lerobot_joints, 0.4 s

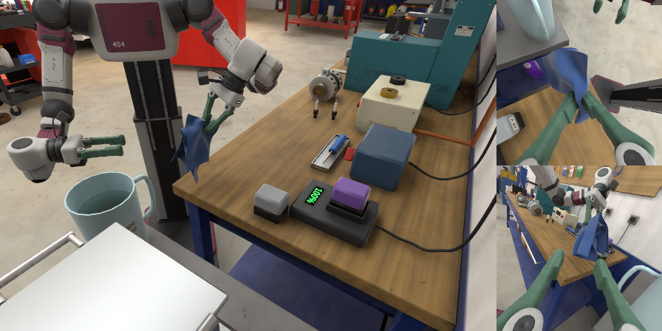R joints 20 11 64 -82 92 -102, 424 -52 1039, -6 100 -5, 99 7 10, 50. L joints 30 37 93 -106 107 -29, 435 189 1078, 5 -54 -84, -82 -50 28, 3. Torso joints 865. Camera 1132 157 1453, -79 16 -59, 20 98 0
{"right_j1.pos": 19.9, "right_j2.pos": 11.4, "right_j3.pos": 64.3, "right_j4.pos": -81.6, "right_j5.pos": 92.5, "right_j6.pos": -102.0, "right_grip.pos": 50, "left_j1.pos": 30.1, "left_j2.pos": 37.4, "left_j3.pos": 92.9, "left_j4.pos": -106.0, "left_j5.pos": 107.2, "left_j6.pos": -28.5, "left_grip.pos": 3, "t1.pos": 864.7}

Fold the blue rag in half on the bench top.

{"right_j1.pos": 17.4, "right_j2.pos": 10.0, "right_j3.pos": 60.4, "right_j4.pos": -80.3, "right_j5.pos": 90.8, "right_j6.pos": -103.7, "right_grip.pos": 50, "left_j1.pos": 30.2, "left_j2.pos": 32.9, "left_j3.pos": 100.1, "left_j4.pos": -107.6, "left_j5.pos": 108.3, "left_j6.pos": -49.0, "left_grip.pos": 1, "t1.pos": 864.7}
